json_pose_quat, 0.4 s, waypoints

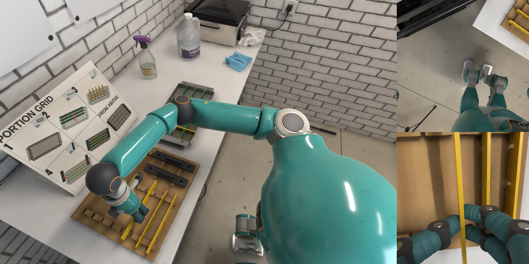R 528 14 78, -9 3 -100, -95 29 9, 0, tips 0 -9 144, 12 6 146, -12 6 146. L 367 236 355, 0 0 -100, 19 -98 0, 126, tips 0 75 145, 12 -74 147, -12 -74 147. Base. Camera 332 183 730, 5 -62 -79, -99 -10 2
{"right": {"position": [0.528, 0.014, 0.078], "rotation": [0.028, 0.593, -0.804, -0.037], "gripper": 0.000, "thumb": [0.000, -0.009, 0.144], "index": [0.012, 0.006, 0.146], "middle": [-0.012, 0.006, 0.146]}, "left": {"position": [0.367, 0.236, 0.355], "rotation": [0.001, -0.995, -0.096, 0.001], "gripper": 0.126, "thumb": [0.000, 0.075, 0.145], "index": [0.012, -0.074, 0.147], "middle": [-0.012, -0.074, 0.147]}, "base": [0.000, 0.000, 0.000]}

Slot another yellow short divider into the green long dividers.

{"right": {"position": [0.510, -0.131, 0.111], "rotation": [0.030, 0.450, -0.892, -0.035], "thumb": [0.000, 0.017, 0.128], "index": [0.012, -0.014, 0.135], "middle": [-0.012, -0.014, 0.134]}, "left": {"position": [0.367, 0.235, 0.355]}}
